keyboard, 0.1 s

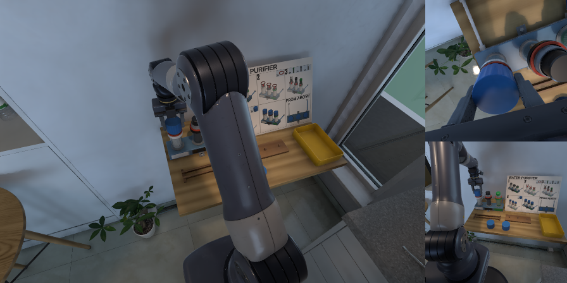R -147 559 553, 0 100 0, 97 0 25, 57. Base. Head -17 50. Camera 719, 0 76 65, 100 0 0

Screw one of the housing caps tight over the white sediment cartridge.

> f1 e4 x2
